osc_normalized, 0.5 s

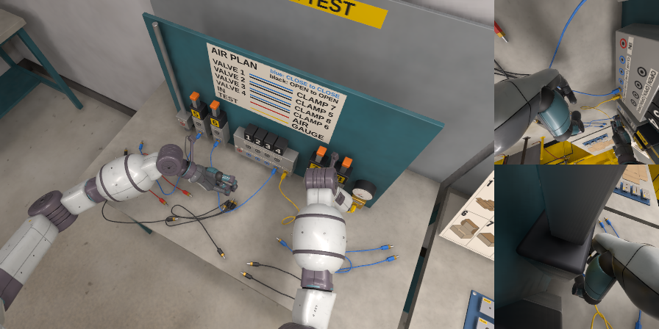R 976 -369 869, 26 31 -91, -5 -94 -34, 0, tips 20 43 132, 28 72 136, 9 56 79. L 834 -68 929, 22 -98 -4, 1 -4 100, 9, tips 24 -37 133, 26 -79 135, 9 -54 93. Base. Camera 468 -347 1949, 40 25 -88, 49 -87 -3

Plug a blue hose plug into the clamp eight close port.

[0.000, 0.000, 0.000, 0.000, 0.000, 0.000, 0.83, 0.019, -0.038, 0.005, -0.012, 0.042, -0.004, 0.000, -0.005, 0.057, 0.000, 0.000, 0.000, 0.000, 0.000, 0.000, 0.85, 0.000, 0.000, 0.000, 0.000, 0.000, 0.000, 0.000, 0.000, 0.000, 0.000, 0.000, 0.000]
